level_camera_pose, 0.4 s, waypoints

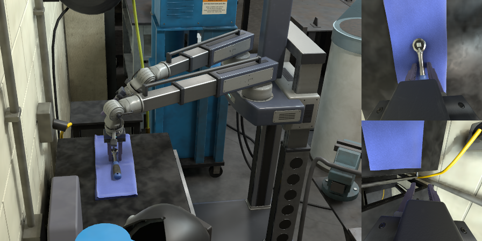R -274 1048 1857, -68 72 -13, -71 -69 -13, 33. L -218 1110 1633, -3 98 17, 98 0 18, 27. Camera 1137, 2 50 87, 100 -4 0
R432762714432572487429431487033 L446778658497598517598500518027

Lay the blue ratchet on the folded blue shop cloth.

R432761714432572487429431487033 L446777658497598517598500518036
